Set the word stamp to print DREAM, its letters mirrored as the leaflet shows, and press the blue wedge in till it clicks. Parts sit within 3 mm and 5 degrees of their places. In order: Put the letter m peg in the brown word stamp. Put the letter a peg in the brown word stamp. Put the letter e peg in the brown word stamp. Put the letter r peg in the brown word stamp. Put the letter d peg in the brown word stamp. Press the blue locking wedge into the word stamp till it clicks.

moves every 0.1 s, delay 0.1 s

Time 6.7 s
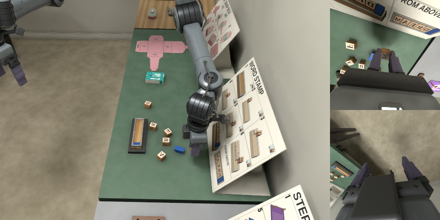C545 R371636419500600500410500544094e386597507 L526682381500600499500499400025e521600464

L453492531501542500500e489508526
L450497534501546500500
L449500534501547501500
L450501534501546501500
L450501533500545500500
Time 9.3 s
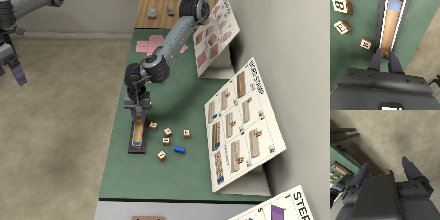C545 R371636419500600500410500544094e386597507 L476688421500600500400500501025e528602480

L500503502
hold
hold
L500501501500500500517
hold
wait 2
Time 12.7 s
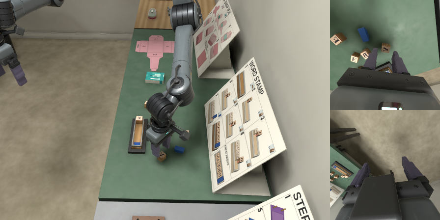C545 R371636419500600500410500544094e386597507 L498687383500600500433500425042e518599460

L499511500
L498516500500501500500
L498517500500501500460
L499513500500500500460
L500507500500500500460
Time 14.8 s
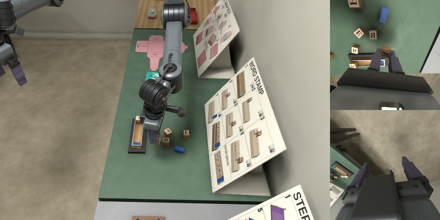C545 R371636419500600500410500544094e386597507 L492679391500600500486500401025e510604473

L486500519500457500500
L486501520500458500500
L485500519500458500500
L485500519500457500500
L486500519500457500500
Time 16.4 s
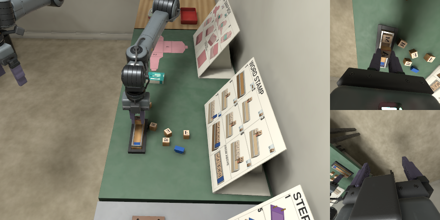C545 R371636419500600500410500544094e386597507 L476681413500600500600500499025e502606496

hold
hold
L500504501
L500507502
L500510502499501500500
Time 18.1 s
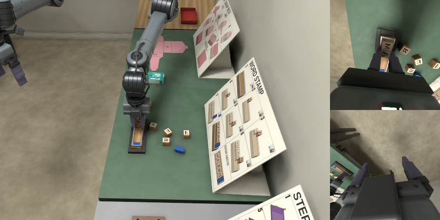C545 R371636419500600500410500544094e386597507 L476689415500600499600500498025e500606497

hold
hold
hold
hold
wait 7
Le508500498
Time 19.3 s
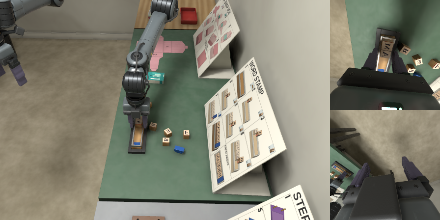C545 R371636419500600500410500544094e386597507 L476689415500600499600500498042e500606497

Le514501496
Le515501495
Le514500494
Le513500493
L501500500e512500492
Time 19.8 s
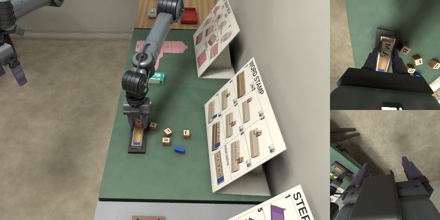C545 R371636419500600500410500544094e386597507 L476689415500600499600500498042e506606495

Le512500490
L500499500e511499489
L500495500e506499494
L500491500
L500486500501499500500
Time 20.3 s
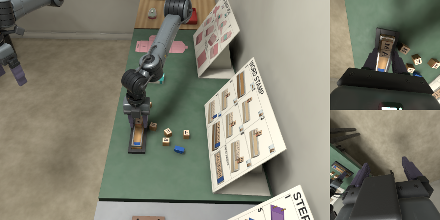C545 R371636419500600500410500544094e386597507 L476688415500600499600500498042e513605491

L501483500501497500500
L505485499500490500500
L509491499500482500500
L514496498500473500500
L517498497500464500500
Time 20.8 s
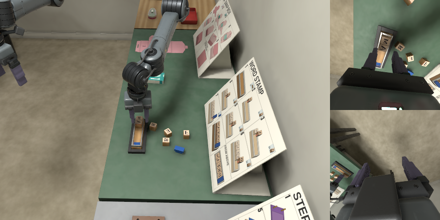C545 R371636419500600500410500544094e386597507 L478681414500600500599500513042e510605495

L520500498500460500500
L521500498500459500500
L522500498500458500500
L521500498500458499500
L521500498500458499500
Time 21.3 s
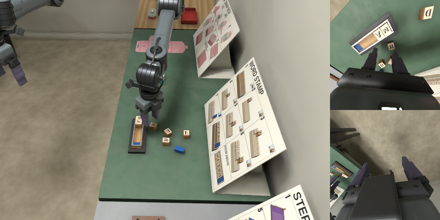C545 R371636419500600500410500544094e386597507 L489680413499600500563501577042e505605500

L520500497500458500500
L520502497500458500500
L520503497500459499500e495501497
L520505497500461499500e496501496
L519508498500464500500e493500495
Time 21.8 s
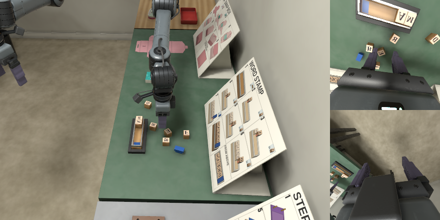C545 R371636419500600500410500544094e386597507 L500681412500600500488500599042e500605500

L514509498500472500500e492500494
L510509498500481499500e493500494
L506508499500490499500e496500496
L502506500499496500500
L500504501
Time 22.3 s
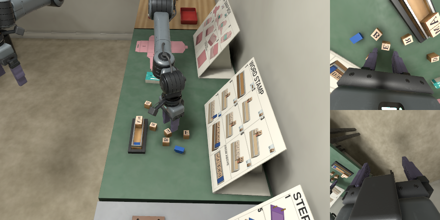C545 R371636419500600500410500544094e386597507 L507686411500600500444500583042e496605496

L499502500
hold
hold
hold
L500505501
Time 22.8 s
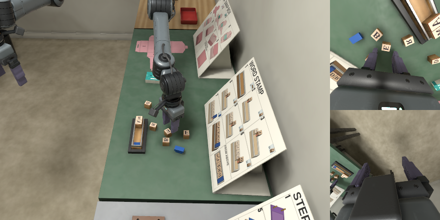C545 R371636419500600500410500544094e386597507 L507687411500600499444500583042e495605496

L501511501
L500516501
L501517500500500500460
L500512499500500500460
L500506500500500499460
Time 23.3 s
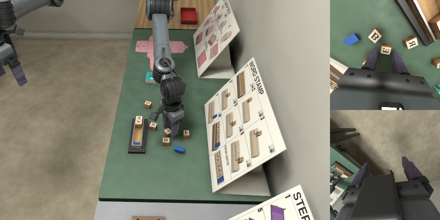C545 R371636419500600500410500544094e386597507 L507693411500600500444500583042e494605494

L501503500
hold
L500500500500500500471
hold
hold
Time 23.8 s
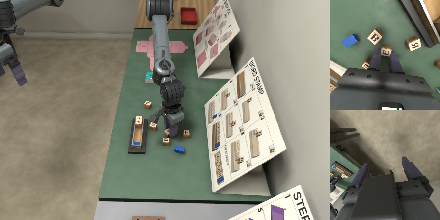C545 R371636419500600500410500544094e386597507 L507695411501600500444501583025e494605493

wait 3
L500494500
L500488500
L499480500500503500500
L497473499500507501500
L492473498501516500500
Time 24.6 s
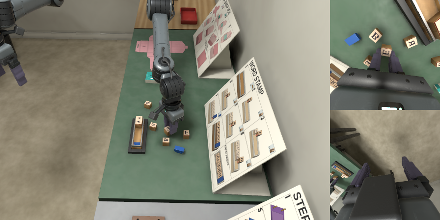C545 R371636419500600500410500544094e386597507 L507690411501600499445501584025e495605496

L486477497501527500500
L481485496500537500500
L478492496500543500500
L477497496500546500500
L476499496500547501500
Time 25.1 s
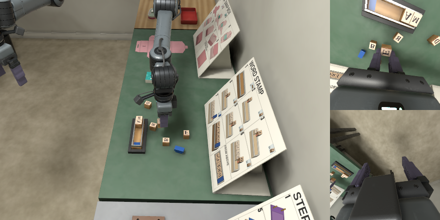C545 R371636419500600500410500544094e386597507 L499679409501600500498500600025e502606498

L476500496501547501500
L475500496501547500500
L476500496500547500500
L477500497500546501500
L478501496500544501500
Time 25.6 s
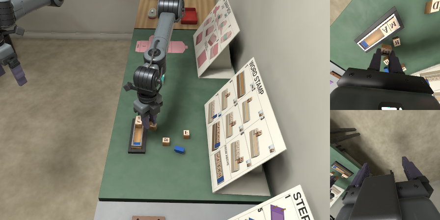C545 R371636419500600500410500544094e386597507 L486679407501600500578499563025e506606493

L479502496500539500500e505500483
L484502497500530500500e504500484
L490503498501520500500
L494503499501511501500
L498503500500504501500
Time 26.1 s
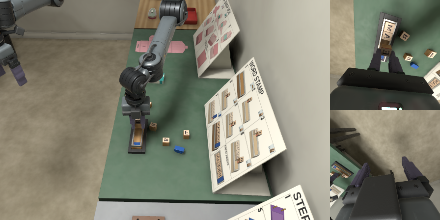C545 R371636419500600500410500544094e386597507 L476680406501600500600499502025e508606486

L500502500500501500500
L500501500
hold
hold
L500503501
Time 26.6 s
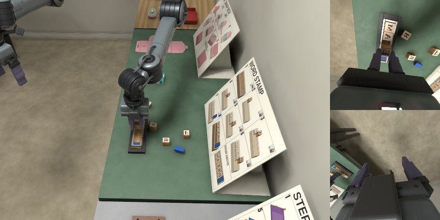C545 R371636419500600500410500544094e386597507 L476681405500600500600500498025e508606485

L500507503
L500510503
L501511503
L501511501
L501510501
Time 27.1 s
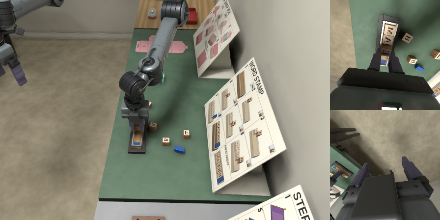C545 R371636419500600500410500544094e386597507 L476685407500600500600500499025e509606485

L499506501
L499504502
L500504502
L500503501
L500502501
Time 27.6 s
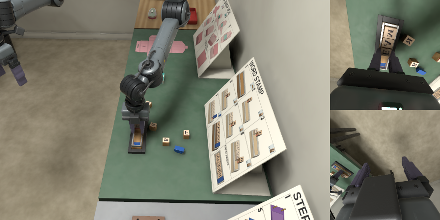C545 R371636419500600500410500544094e386597507 L476689408500600500600500499025e510606484

hold
hold
L500500500500500500517
hold
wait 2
L500500500
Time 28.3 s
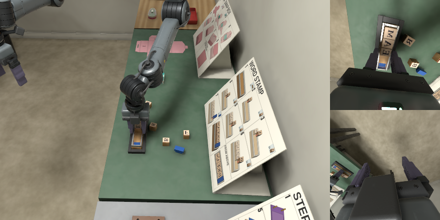C545 R371636419500600500410500544094e386597507 L476689408500600500600500499042e511606484

hold
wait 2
L500496500
L501490500
L501485501500501500500
L503483503500502500500
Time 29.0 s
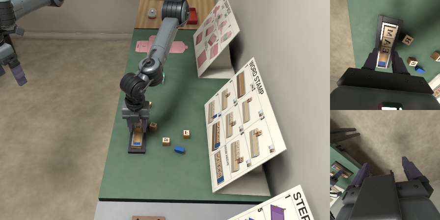C545 R371636419500600500410500544094e386597507 L476686408500600500600500499042e510606485

L510486508500505500500
L518493515500509500500
L525501521500513500500
L527506523500514500500
L525508520500512500500
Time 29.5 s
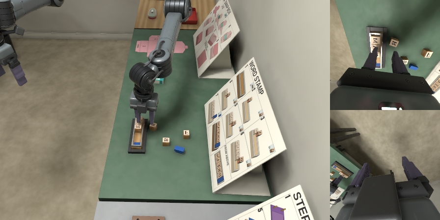C545 R371636419500600500410500544094e386597507 L484682415500600500598500482042e512605494

L518509515500509500500
L510507508500505500500
L505505503501502500500
L501503501
L499502500500500500500
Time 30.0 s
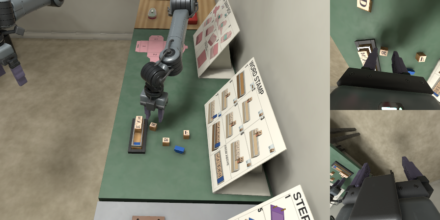C545 R371636419500600500410500544094e386597507 L491686421500600500596500471042e519604499

hold
hold
hold
L500500499500500500496
L499500498
L498502497
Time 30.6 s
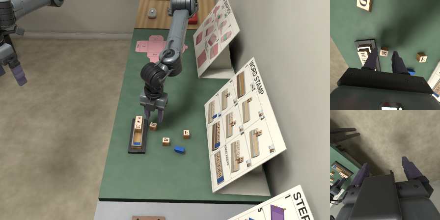C545 R371636419500600500410500544094e386597507 L491686421500600500596500471042e519604499

L498505497500500500506
L499509498
L500513499
L500514499
L500512500
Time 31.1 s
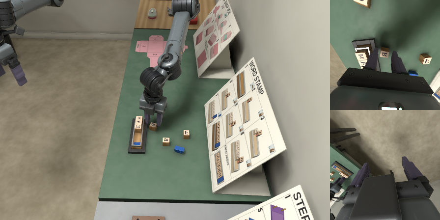C545 R371636419500600500410500544094e386597507 L491691420500600500596500471038e520604496

L500508500
L500504500
L500502500
Le504499497
hold
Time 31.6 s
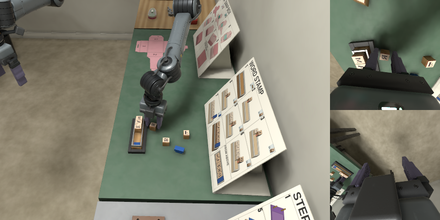C545 R371636419500600500410500544094e386597507 L491694419500600500596500471038e521604494

L500500500500500500462
L500500500
hold
hold
hold
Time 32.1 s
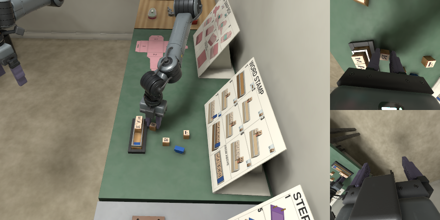C545 R371636419500600500410500544094e386597507 L491694419500600500596500471026e522604493

hold
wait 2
L500495500
L500488500500501500500
L499479500500503500500
L498473499500506500500
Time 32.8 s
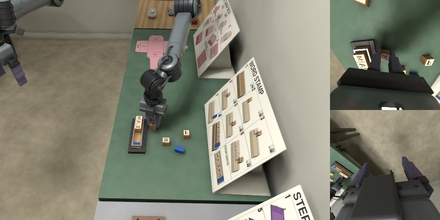C545 R371636419500600500410500544094e386597507 L491691419500600500595500470025e522604494

L497473496500516499500
L495476494500526499500
L494484491500536500500
L492492490501543500500
L492497489501545500500
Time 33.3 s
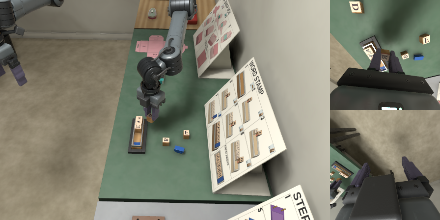C545 R371636419500600500410500544094e386597507 L488679417500600499577500436025e517605494

L491499490500546500500
L492500491500546500500
L492501490501546500500
L491501489501546500500
L491500490500546500500
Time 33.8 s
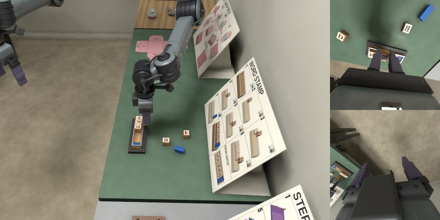C545 R371636419500600500410500544094e386597507 L484678411500600500499500400025e524602477

L491500491500546500500
L492500491500546500500e508489473
L491499490500546501500e505489474
L491500490501546501500e503489474
L492501490500543500500e501489476
